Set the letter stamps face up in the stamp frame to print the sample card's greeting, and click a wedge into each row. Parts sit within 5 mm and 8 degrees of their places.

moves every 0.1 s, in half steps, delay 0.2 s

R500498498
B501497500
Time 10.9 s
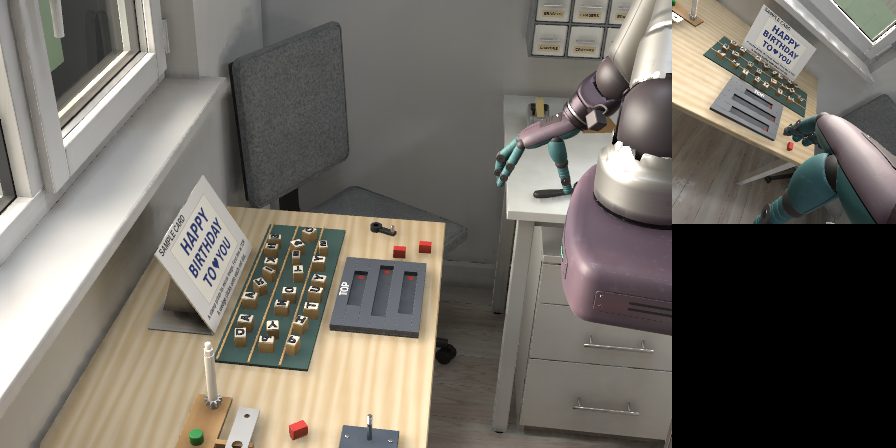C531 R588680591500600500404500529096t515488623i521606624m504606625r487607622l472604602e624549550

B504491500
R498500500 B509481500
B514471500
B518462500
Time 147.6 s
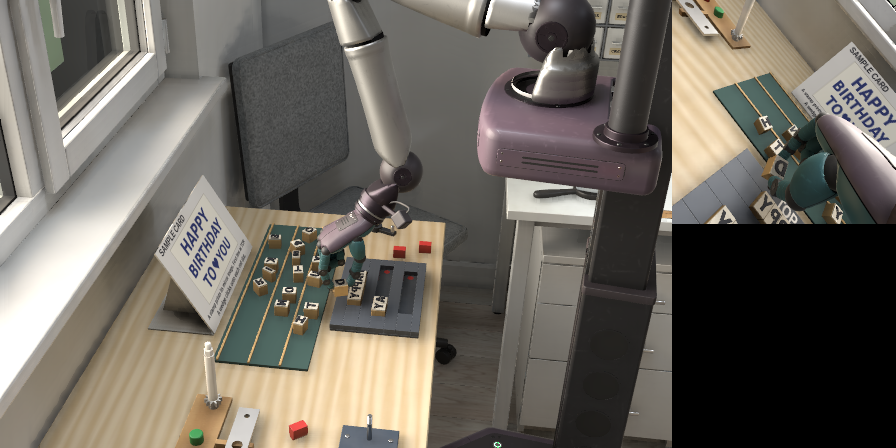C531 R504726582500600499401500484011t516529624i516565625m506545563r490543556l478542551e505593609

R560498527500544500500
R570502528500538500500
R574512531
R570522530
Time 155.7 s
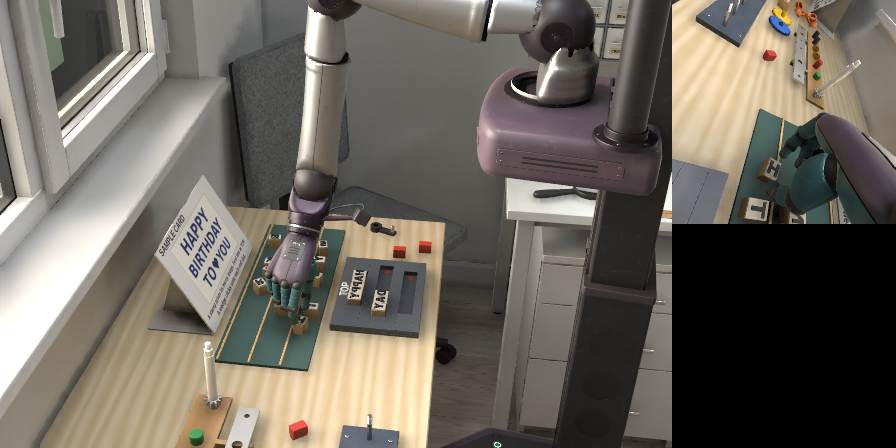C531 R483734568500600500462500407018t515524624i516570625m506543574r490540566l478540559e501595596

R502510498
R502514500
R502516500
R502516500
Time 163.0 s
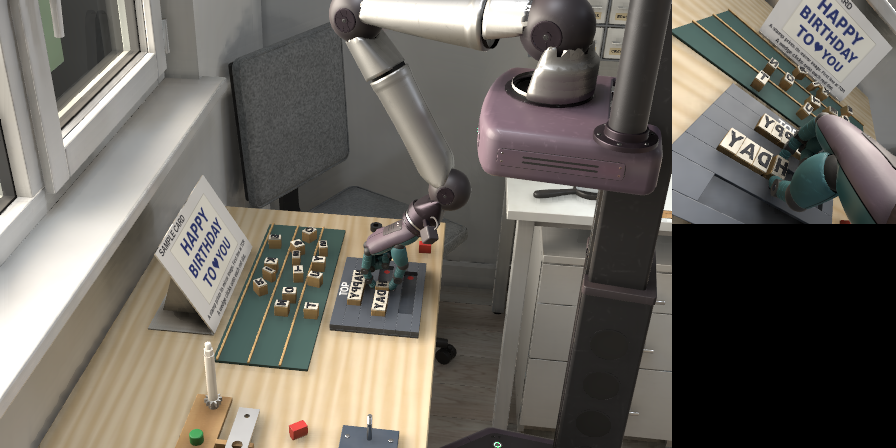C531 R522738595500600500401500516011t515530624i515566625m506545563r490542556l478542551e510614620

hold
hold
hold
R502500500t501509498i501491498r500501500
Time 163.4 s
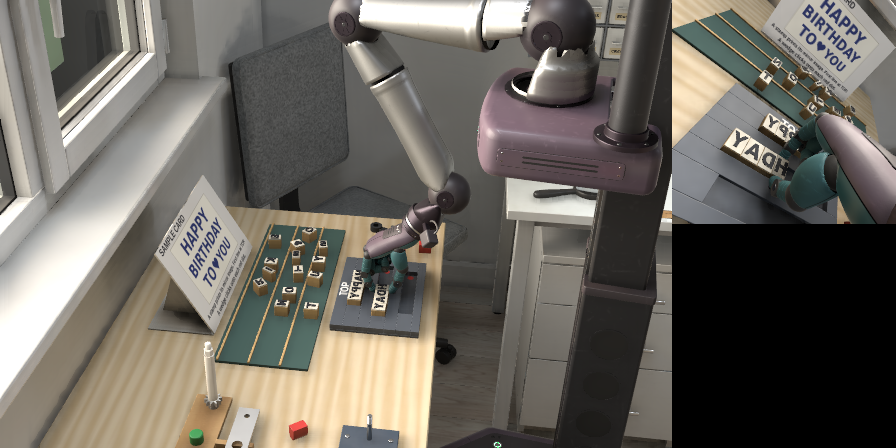C531 R522739594500600500401500516011t515530624i515566625m506545563r490542556l478542551e510615620

Rt500503499i500497499
Rt500499500i500501500r500499500
Rt500497500i500503500r500499500
hold
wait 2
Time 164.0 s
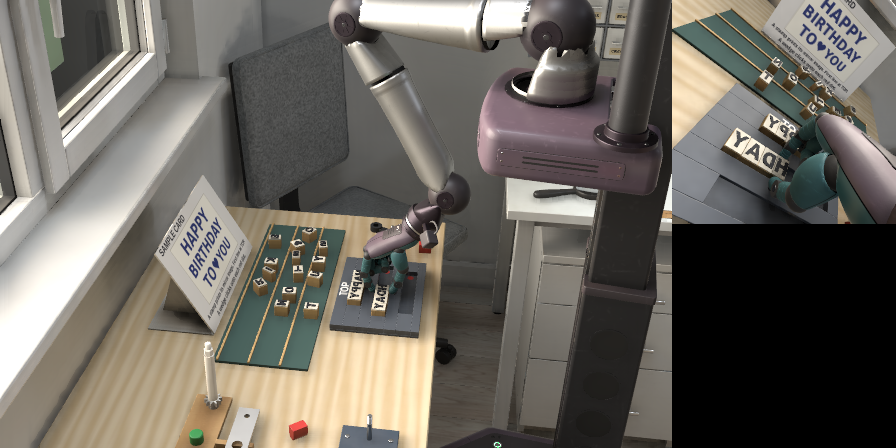C531 R522739594500600500401500516015t515527624i515568625m506545563r490542556l478541551e510615620

hold
R502492500
R502482500
R502470500t500499500m500499503r500499502l500499501
R498460500t500498500m500499506r500498503l501497503
R489452494i500501500r500499506l501498505
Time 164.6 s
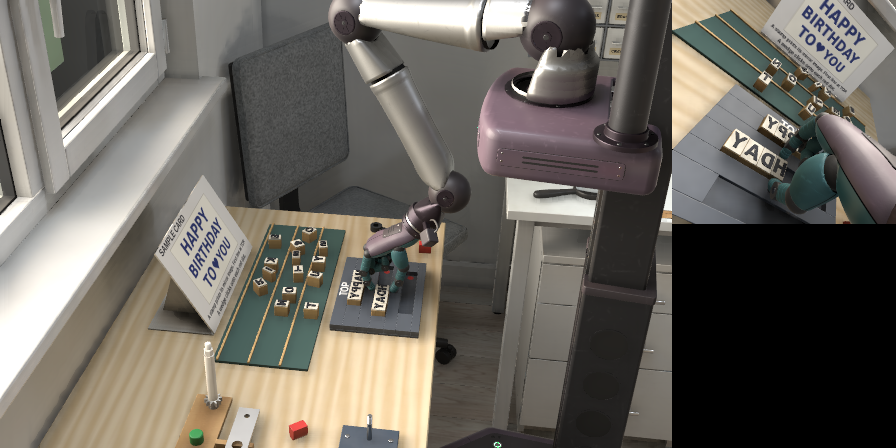C531 R522737594500600500401500516016t515526624i515569625m506545563r490541557l478541551e509613620

R474452487m500500506l501499503
R451464475m500501504r500500503l500500502
R432480468t500499501m500501503r500500502l500501503
R415492461m500500502r500500502
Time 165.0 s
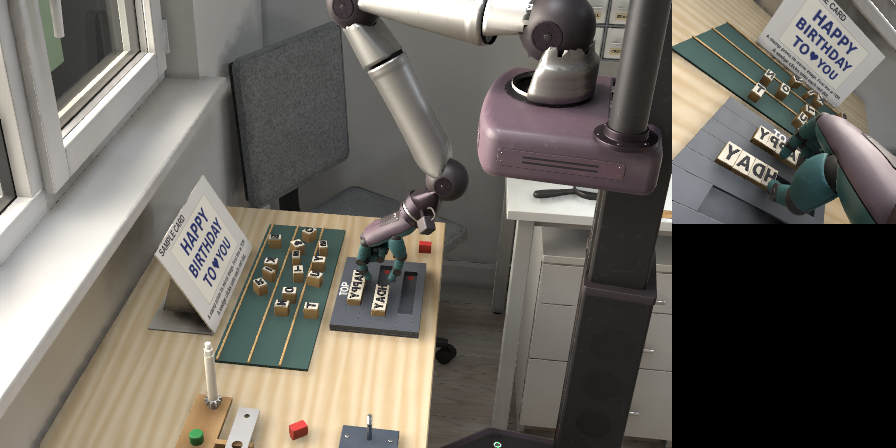C531 R519730593500600500401500516017t515525624i515570625m506544570r490540562l479539555e508605618

R406498457m500500502r500500502
R400498456500498500500r500500502l500500502
R404498457m500500502r500500502e485472457
R409498460
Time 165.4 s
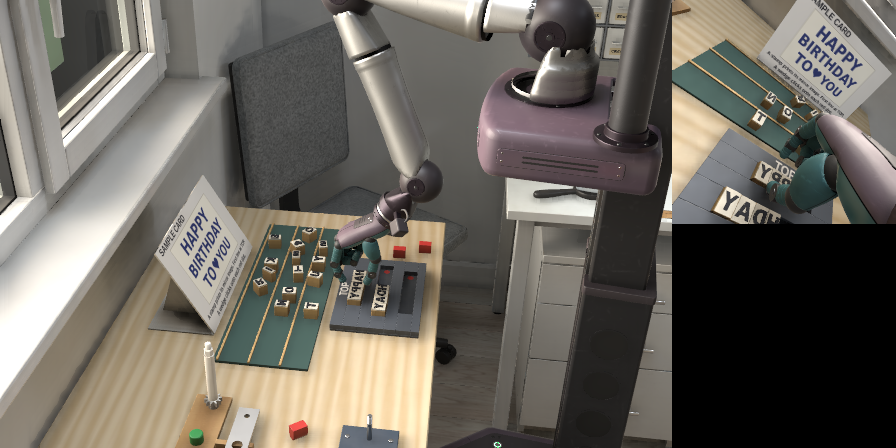C531 R505729586500600500401500516019t515524625i515570625m506544573r490540565l478540558e505599611

R421502464m500499501l501499501
R438510473
R457518480
R475524490
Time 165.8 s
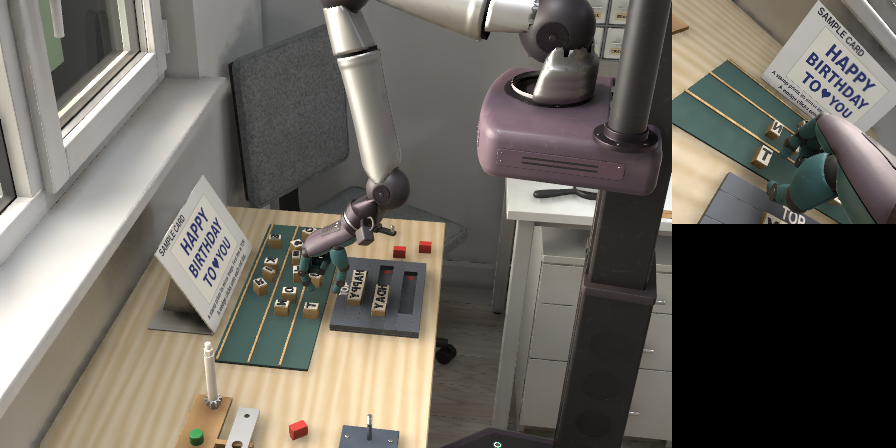C531 R492730581500600500401500515018t515524625i515570625m507544574r490540566l479539560e503596605

R489524496
R498518500
hold
hold
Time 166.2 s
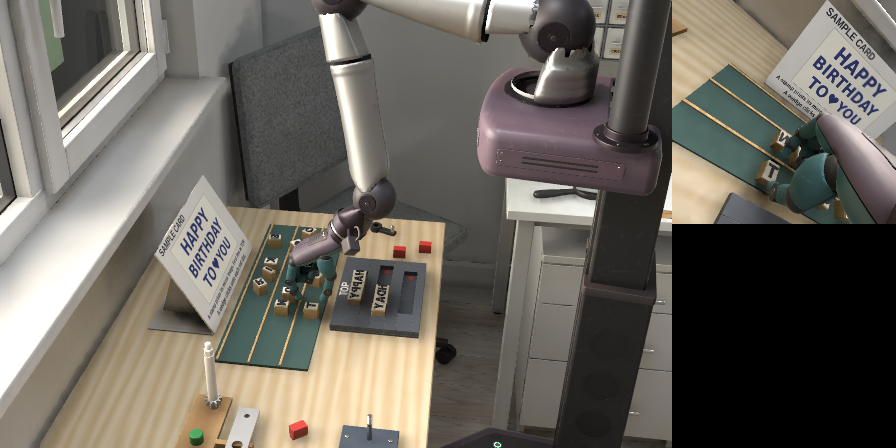C531 R488733579500600500401500515018t515524625i515570625m507543574r490540566l479539560e502599603

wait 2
R500500502
R500504502
R502506502
R504510503
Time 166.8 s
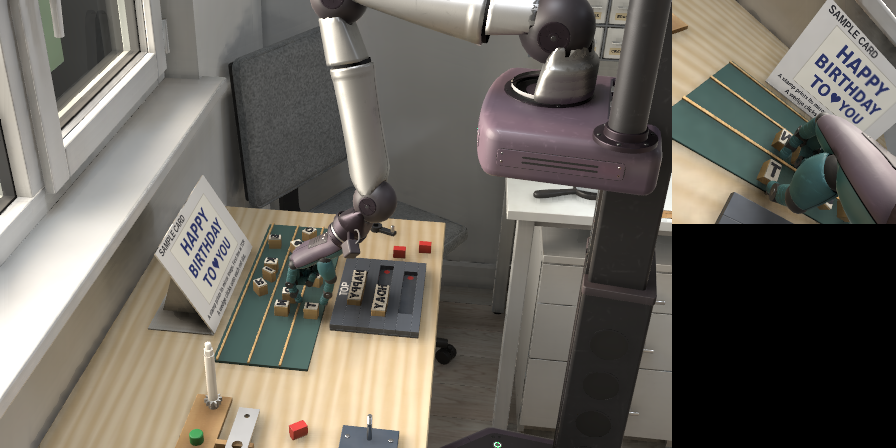C531 R488734579500600500401500515018t515524625i515570625m507543574r490540566l479539560e502600603

R504512503
R504514501
R502514500
R502512500
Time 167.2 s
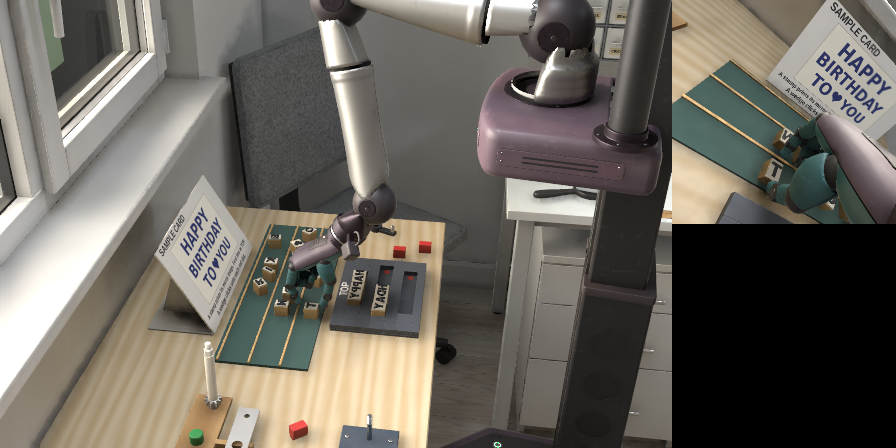C531 R488736579500600500401500515018t515524625i515570625m507543574r490540566l479539560e502602603

hold
hold
hold
R502500500t501506500i500497501
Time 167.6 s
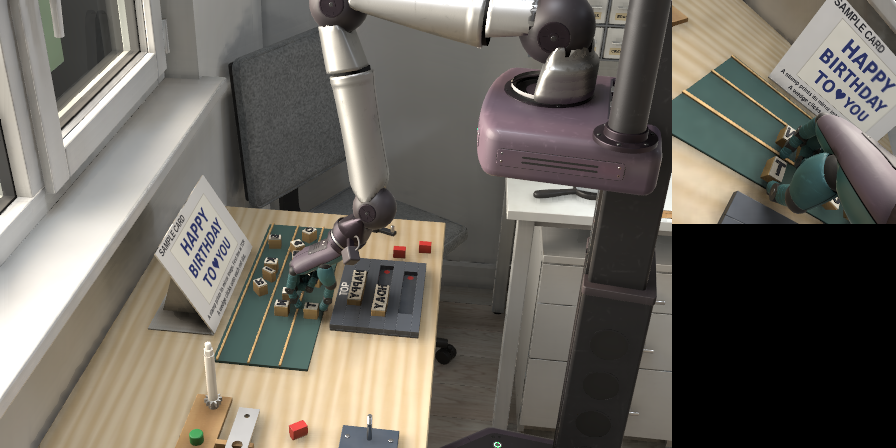C531 R488738579500600500401500515018t515524625i515570625m507543574r490540566l479539560e502603603

hold
Rt500506499i500496500
Rt500506500i500493500
Rt500503499i500495499
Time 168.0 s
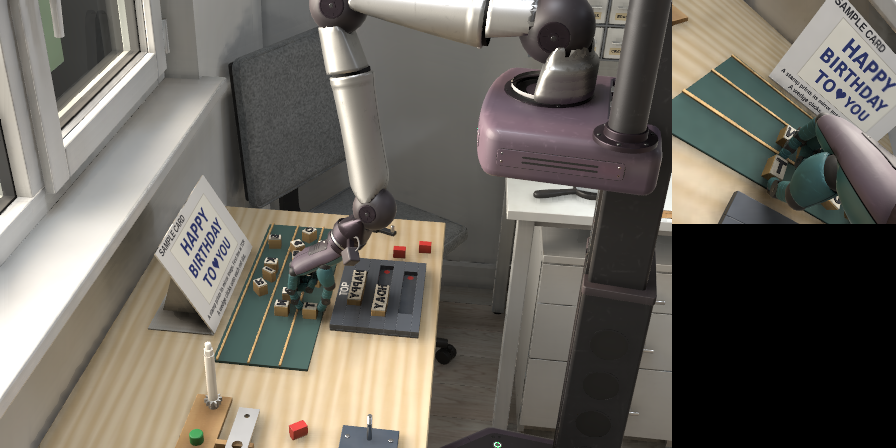C531 R488738579500600500401500515012t515529625i515568626m507543574r490540566l479539560e502603603

Rt501508498i501491498m500500499r500500498l500501498
Rt501513496i502486496m500500497r500500497l501500497
Rt501516495i502485495
Rt501516495i502484495m500500497r500500497l501500497
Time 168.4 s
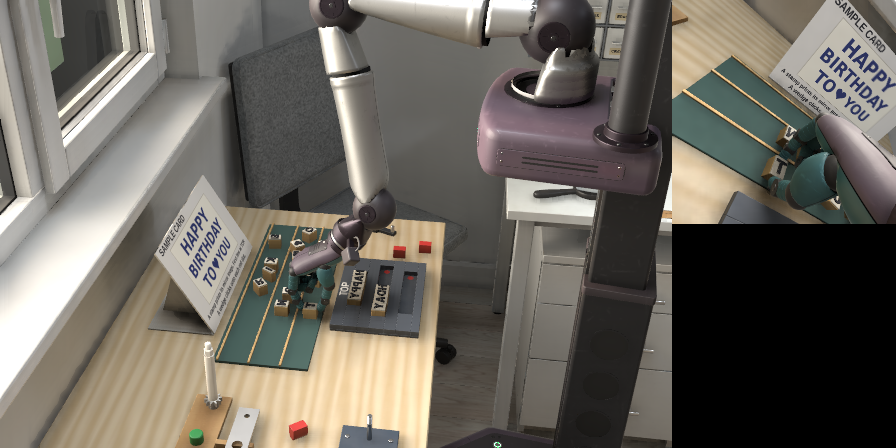C531 R488738579500600500401500515010t515529625i515566626m507544573r490540564l479539558e502603603

Rm500500497r500500497
Rm500500497l500500497
Rm500500497r500500497l500500498
hold
Rm500500497r500501497l500501498
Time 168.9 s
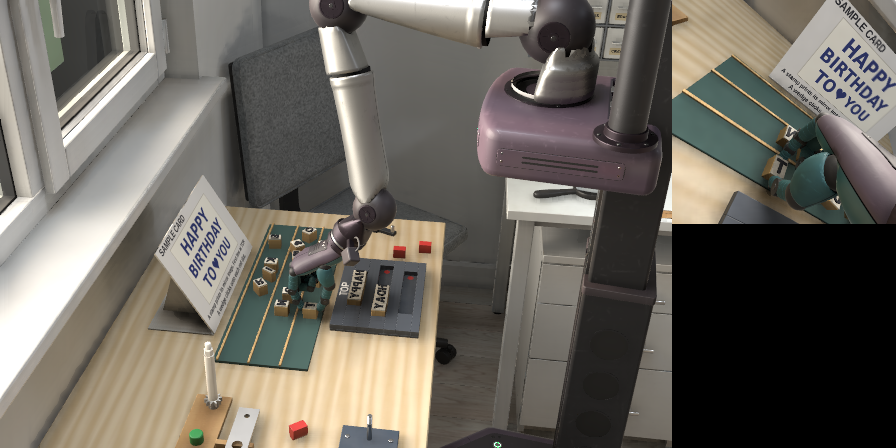C531 R488738579500600500401500515010t515530624i515565625m507544568r490540560l479539554e502603603

hold
hold
R502492500t501515496m500501497r500501498l500501498
R502484500
R502470500
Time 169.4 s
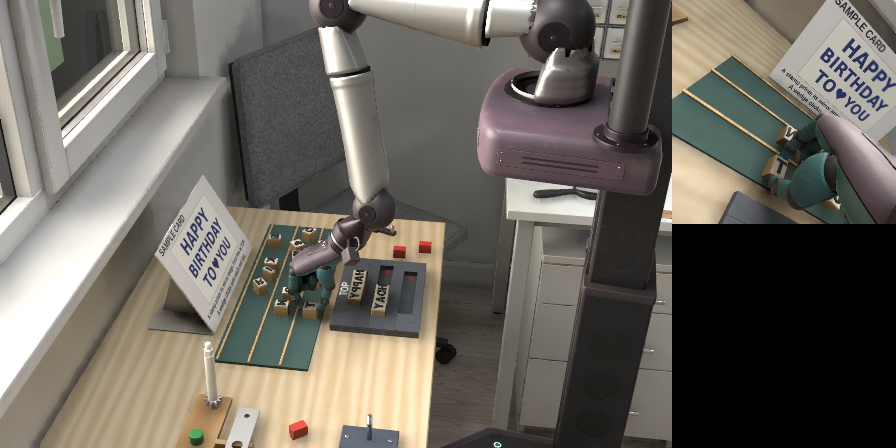C531 R488737579500600500401500515010t515530624i515565625m507544564r490541557l478541552e502603603

R502458500r499502499l500501499
R508446503
R519442509
R541452523
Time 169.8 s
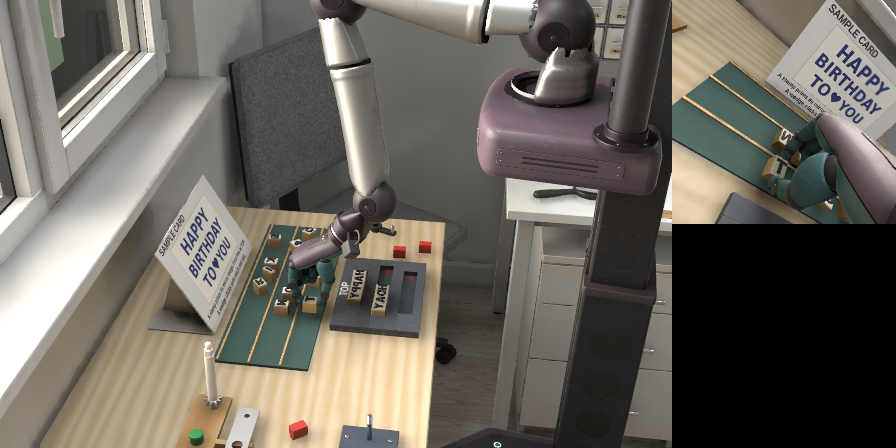C531 R488732579500600500401500515011t515530624i515565625m507545563r490543556l478542551e502598603

R565468538
R583482549
R592492553e524516561
R596496555
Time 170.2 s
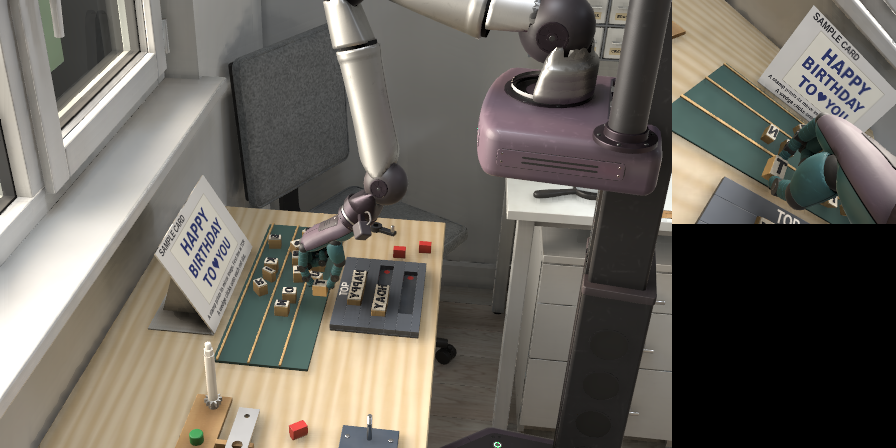C531 R498726585500600500401500515011t515530624i515565625m507545563r490543556l478542550e504593608

R598498557
R598498556
R594502553
R582514545
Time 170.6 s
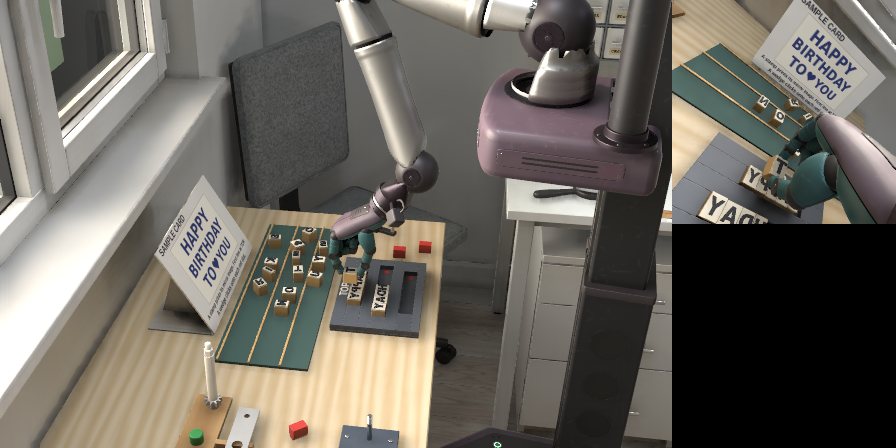C531 R511726593500600500401500515011t515530624i515565625m507545563r490543556l478542550e509596618

R565526536
R543540522
R524546512
R511542508
